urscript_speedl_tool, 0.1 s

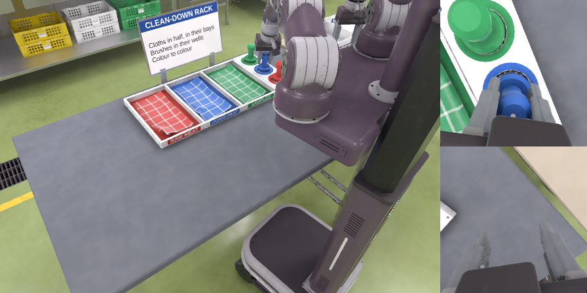R 466 565 1145, 0 100 0, 100 0 3, 62. L 189 687 1220, -1 95 30, 100 0 3, 34. Base. Camera 758, 0 70 72, 100 -1 0

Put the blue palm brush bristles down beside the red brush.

speedl(in_tool([0.000, 0.000, 0.000, 0.00, 0.00, 0.00]), a=5) # right
rq_move(88) # right
speedl(in_tool([0.000, 0.000, 0.000, 0.00, 0.00, 0.00]), a=5) # left
rq_move(86) # left
set_base([0.000, 0.000, 0.00])
